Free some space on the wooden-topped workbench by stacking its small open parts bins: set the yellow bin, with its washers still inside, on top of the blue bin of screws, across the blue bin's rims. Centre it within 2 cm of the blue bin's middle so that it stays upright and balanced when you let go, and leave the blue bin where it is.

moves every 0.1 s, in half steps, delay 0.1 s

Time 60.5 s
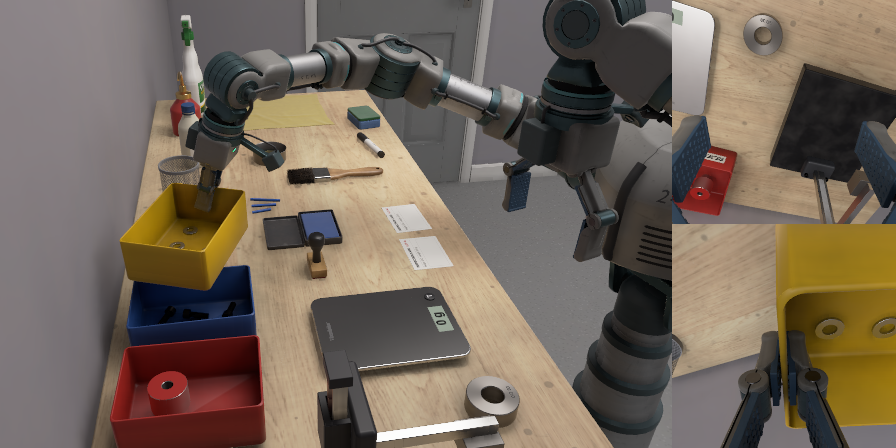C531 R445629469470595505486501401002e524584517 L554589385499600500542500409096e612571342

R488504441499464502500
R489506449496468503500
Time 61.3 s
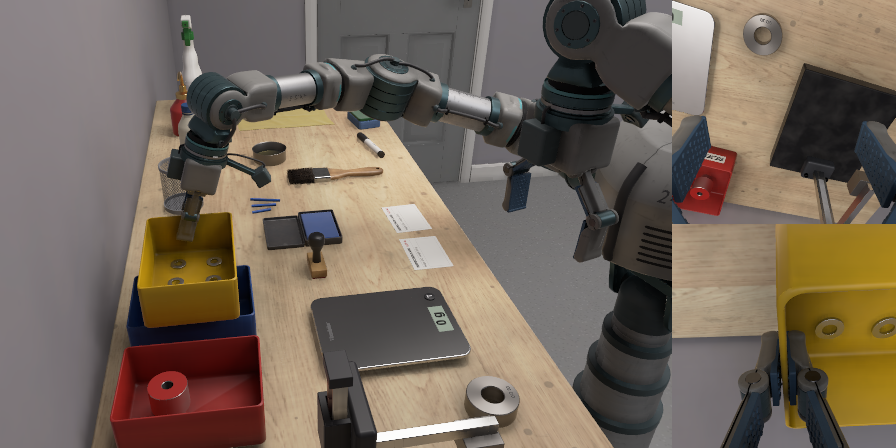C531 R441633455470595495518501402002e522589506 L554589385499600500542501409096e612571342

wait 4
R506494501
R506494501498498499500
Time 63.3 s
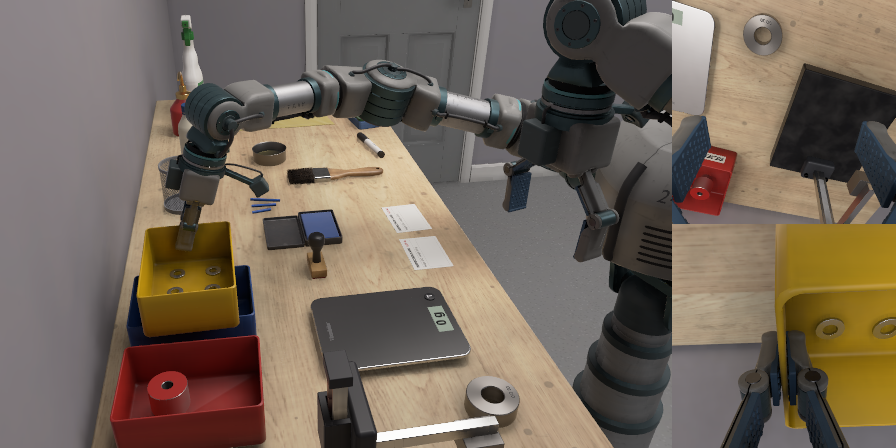C531 R440637455470595494518500402002e522592505 L554589385499600500542501409096e612571342

R504498500501500503532
hold
hold
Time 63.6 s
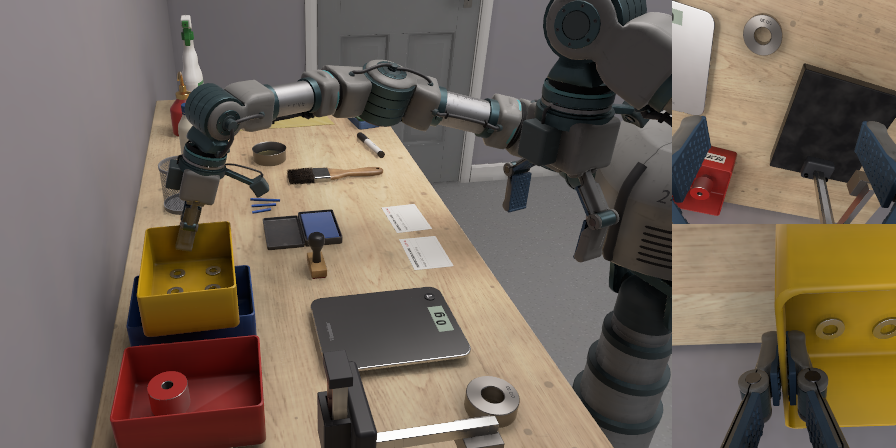C531 R440637454470595494518500402008e522591506 L554589385499600500542501409096e612571342

R502496501500500500500
hold
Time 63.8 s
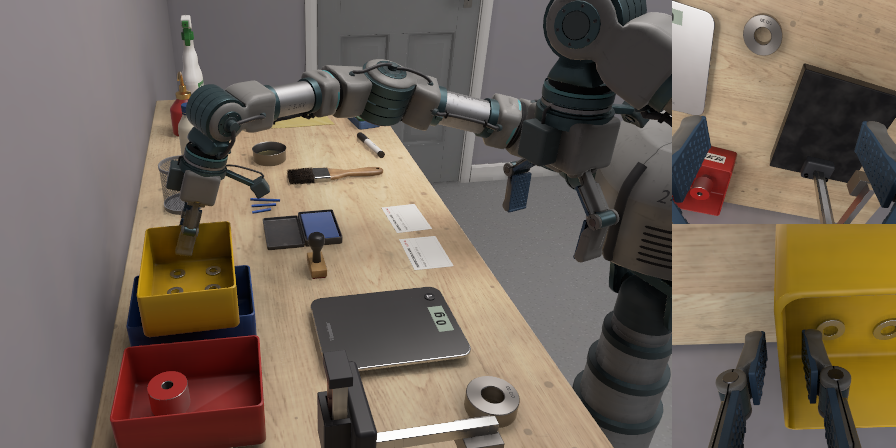C531 R440637455470595494518500402038e522592505 L554589385499600500542501409096e612571342

hold
R509486500500500500515
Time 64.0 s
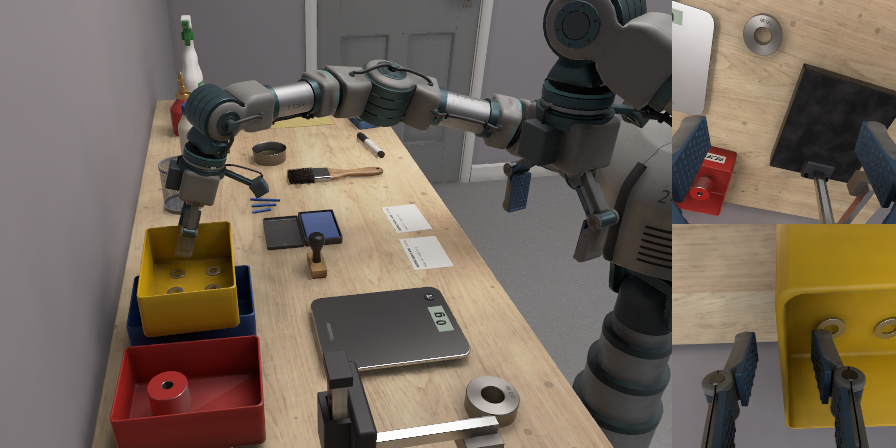C531 R440637454470595494518500402038e522592505 L554589385499600500542501409096e612571342

R514464503
R525440504500500500531
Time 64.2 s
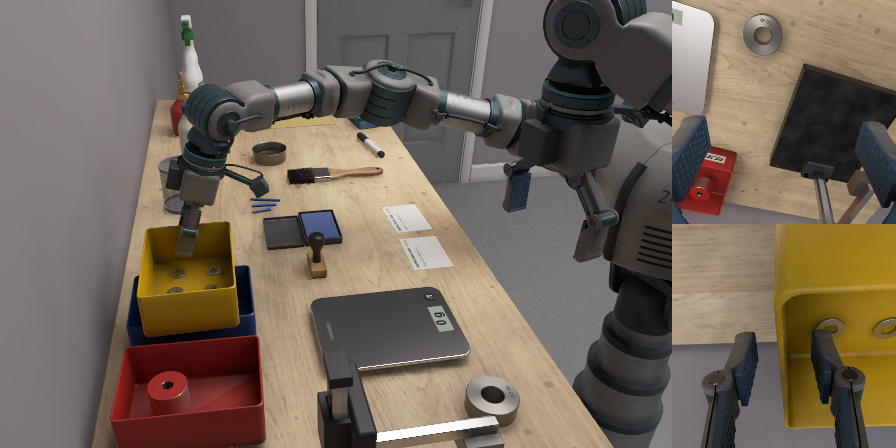C531 R440635455470595494518500402042e522590506 L554589385500600500542501409096e612571342

R533424506e513460505
R544422510500500500520
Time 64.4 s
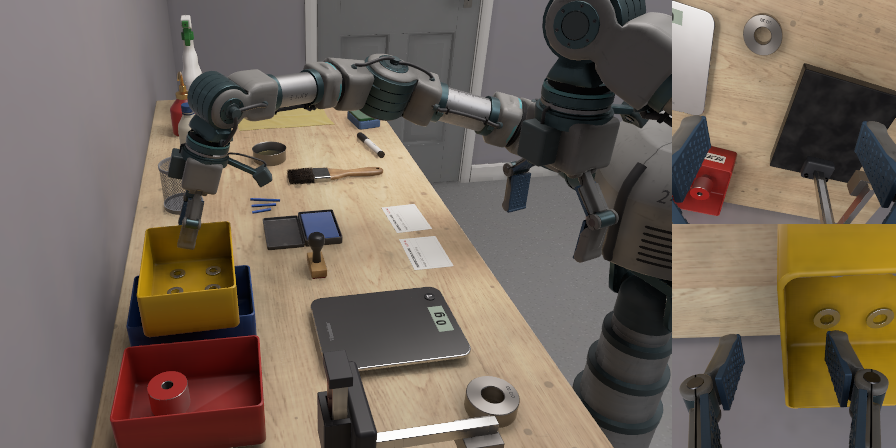C531 R443628455470595494518500402069e524585508 L554589385500600500542501409096e612571342

R560432514
R574450519500500500519
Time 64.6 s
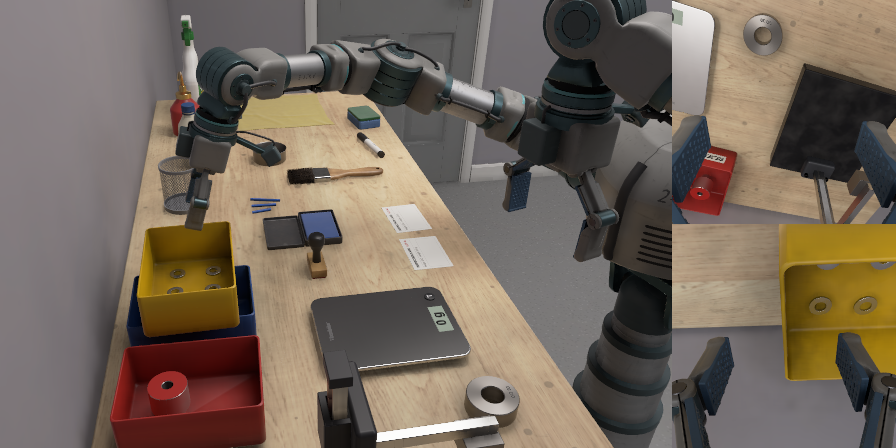C531 R448620456469595494518500402084e526580514 L554589385499600500542501409096e612571342

R582464524
R577476526
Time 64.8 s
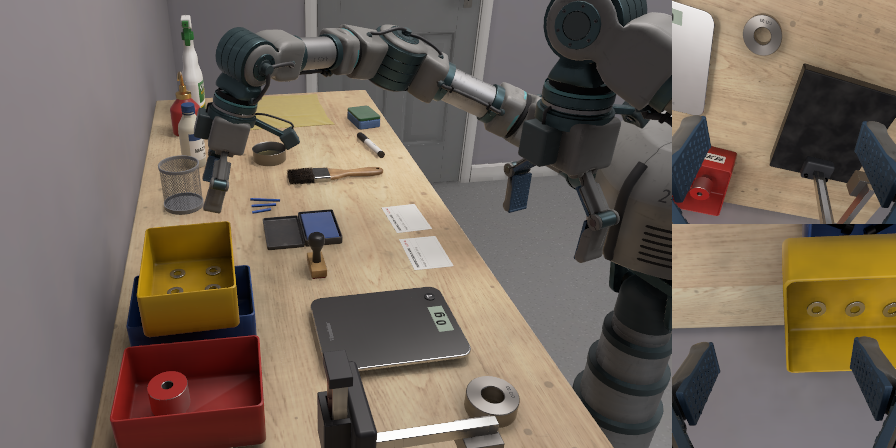C531 R456616458469595494518500402096e528577522 L554589385500600500542501409096e612571342

R560486519
R540494510
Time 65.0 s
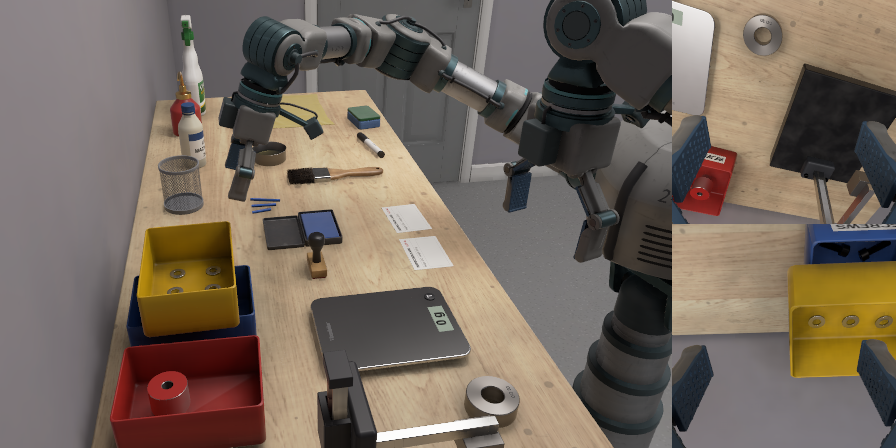C531 R463613461468595494518500402096e530576528 L554589385499600500542501409096e612571342

hold
R504498500
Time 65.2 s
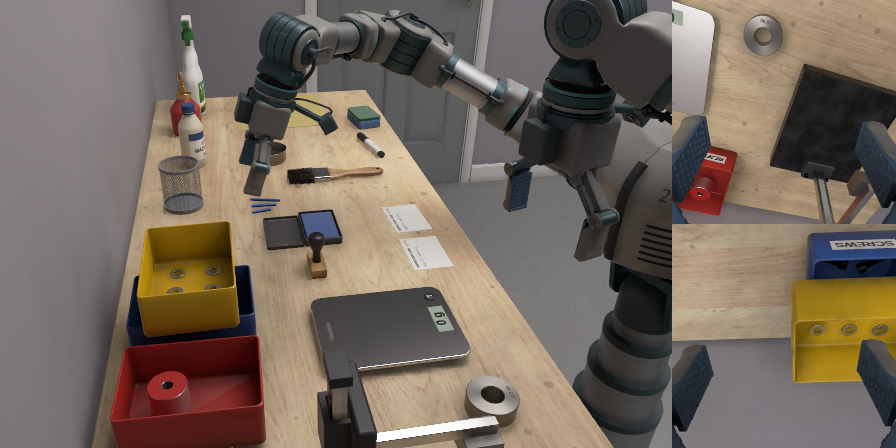C531 R466613462469595494518500402096e530576530 L554589385499600500543501409096e612571342

hold
hold
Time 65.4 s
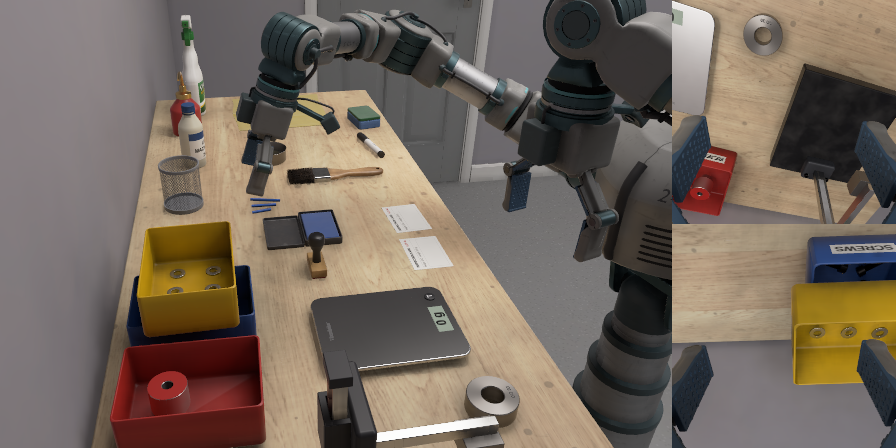C531 R466613462470595494518500402096e530576530 L554589385500600500543501409096e612571342

hold
hold
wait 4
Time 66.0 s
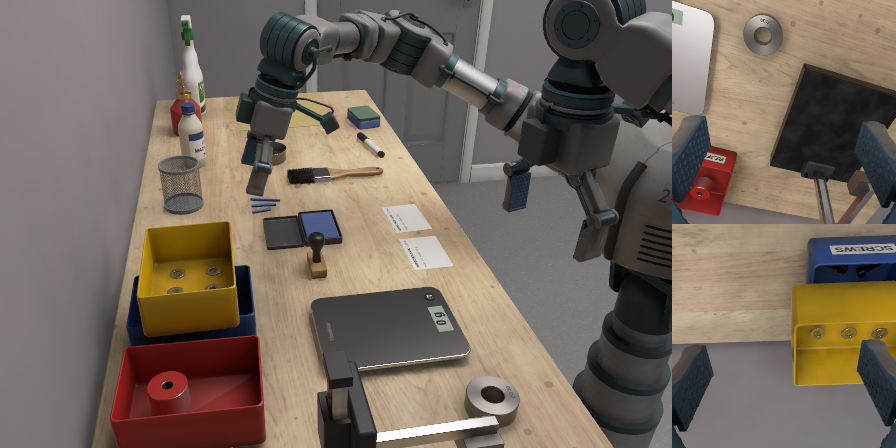C531 R466613462470595494518500402096e530576530 L554589385499600500542501409096e612571342

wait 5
R503498499
hold
R503496499
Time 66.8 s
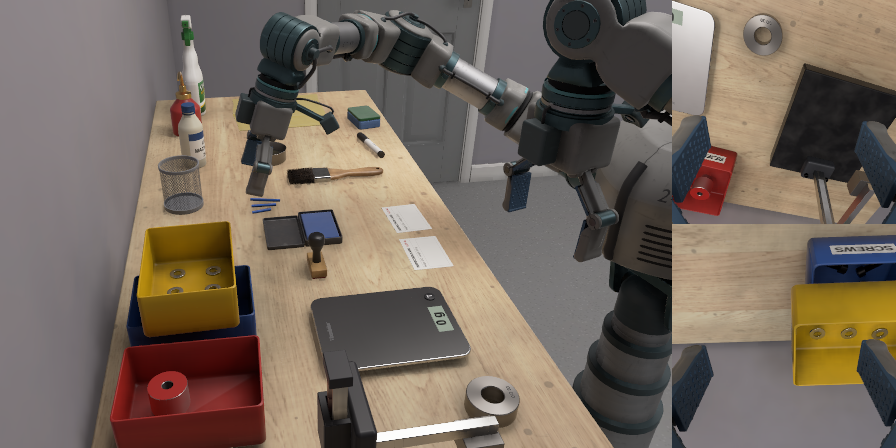C531 R466614462470595494518500402096e530576529 L554589385499600500542501409096e612571342

hold
hold
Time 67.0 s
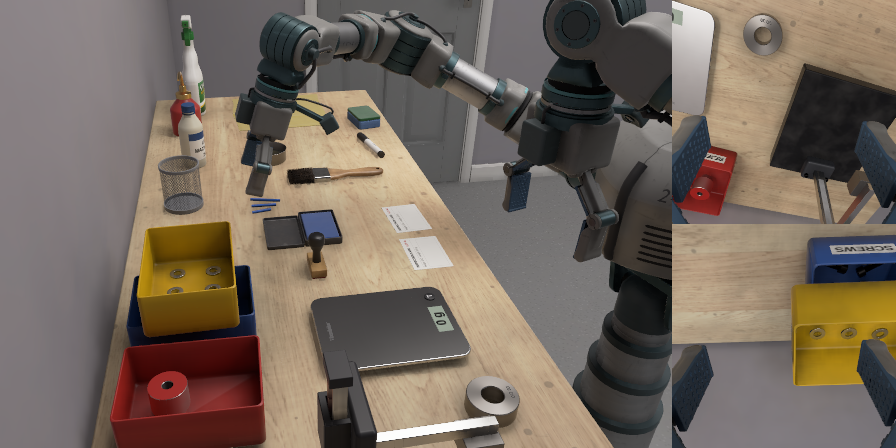C531 R466613462470595494518500402096e530576529 L554589385499600500542501409096e612571342

done
